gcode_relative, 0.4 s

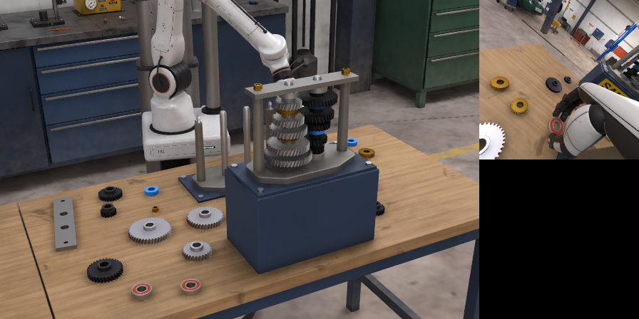R 399 387 889, 0 0 -100, 93 37 0, 38, tips 22 37 176, 34 95 178, 8 96 178, -14 60 80, -31 59 72. Base. Camera 2159 -73 1676, -90 13 -43, 16 99 -2

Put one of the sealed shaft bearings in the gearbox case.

G91 G1 X-1.1 Y2.9 Z80.6 A-0.1 B0.1 C0.0 S22.8
M100 (thumb) 0.0 1.2 -0.6
M100 (index) -0.4 -1.0 -0.5
M100 (middle) 0.4 -2.0 -0.4
